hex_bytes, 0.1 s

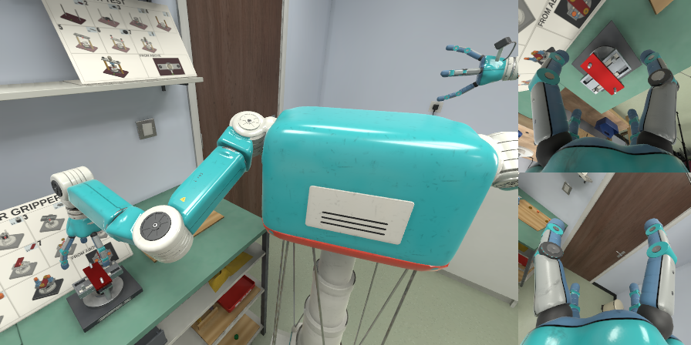R 574 48 781, -79 14 59, 61 8 79, 126, tips 0 -73 123, 72 0 123, 0 72 123, -72 0 123. L -457 493 489, -6 100 -3, 58 6 81, 121, tips 0 67 124, 67 0 123, 0 -67 124, -67 0 123. Base. Camera 668, 0 45 89, 100 -1 0

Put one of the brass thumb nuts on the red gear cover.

8008008008008008000008008008008008008008008008008008008008539097F08A48D273A30B8007EB8037BD80080780082C805836800807800800800
